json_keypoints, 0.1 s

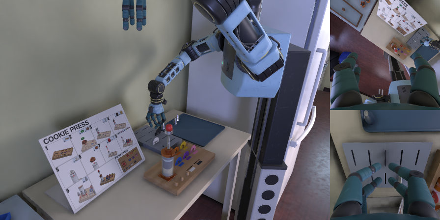R 406 -268 92, 0 -1 -100, -81 59 0, 14, tips 19 -15 130, 19 15 130, -19 15 130, -19 -15 130. L 449 193 669, 0 0 -100, 0 -100 0, 112, tips 19 66 131, 19 -66 131, -19 -66 131, -19 66 131. Base. Camera 350 978 745, 1 -91 -41, -100 -2 2
{"right": {"points": [406.0, -266.9, 211.7, 419.8, -277.6, 91.8, 392.3, -257.7, 91.6], "thumb": [18.9, -15.1, 130.4], "index": [18.6, 15.0, 130.0], "middle": [-18.6, 14.8, 130.2], "ring": [-18.6, -14.9, 130.2]}, "left": {"points": [448.8, 193.3, 789.0, 448.7, 127.5, 669.0, 448.6, 259.2, 669.0], "thumb": [18.6, 66.1, 131.0], "index": [18.6, -66.1, 131.0], "middle": [-18.6, -66.1, 131.0], "ring": [-18.6, 66.1, 131.0]}, "base": [0.0, 0.0, 0.000]}

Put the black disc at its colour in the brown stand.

{"right": {"points": [405.7, -265.4, 186.0, 417.4, -274.3, 66.1, 394.5, -257.8, 66.0], "thumb": [18.9, -11.1, 129.4], "index": [18.6, 9.0, 128.0], "middle": [-18.6, 7.8, 128.2], "ring": [-18.6, -7.9, 128.2]}, "left": {"points": [449.2, 193.7, 788.8, 449.2, 127.7, 668.9, 449.0, 259.4, 668.7]}, "base": [0.1, 0.0, 0.000]}
